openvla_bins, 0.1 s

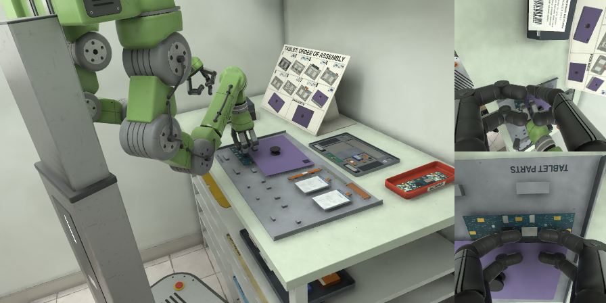R 67 -4 1161, 19 87 46, -32 -39 86, 22, tips 18 -19 131, 18 19 131, -18 19 131, -18 -19 131. L -69 -229 1279, 59 72 35, 79 -60 -9, 0, tips 0 0 147, 18 -11 108, -18 -11 108, -18 11 109. Base. Camera 540, -12 -89 -45

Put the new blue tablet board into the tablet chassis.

128 129 128 128 128 128 45 128 128 128 128 128 128 128 128 128 128 128 128 128 128 128 128 128 128 0 128 128 128 128 128 128 128 128 128 128 128 128 128 128 128
